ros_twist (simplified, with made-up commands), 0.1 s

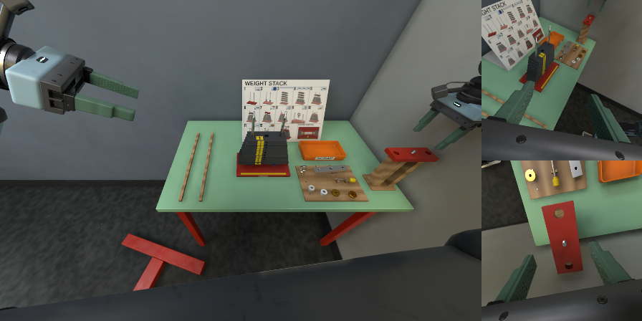R 484 -637 264, 0 0 -100, 100 -8 0, 74. L 482 166 432, 17 -82 -54, -98 -20 -1, 74. Base. Head -7 49. Camera 173 -10 588, 66 -8 -75, -12 -99 0

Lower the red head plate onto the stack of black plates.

right_twist: {linear: {x: 0.006, y: -0.016, z: -0.020}, angular: {x: 0.00, y: 0.00, z: 0.00}}
right_gripper: {position: 0.074}
left_twist: {linear: {x: 0.000, y: 0.000, z: 0.000}, angular: {x: 0.00, y: 0.00, z: 0.00}}
left_gripper: {position: 0.074}
cmd_vel: {linear: {x: 0.000, y: 0.000}, angular: {z: 0.00}}
head: {pan: 0.00, tilt: 0.00}
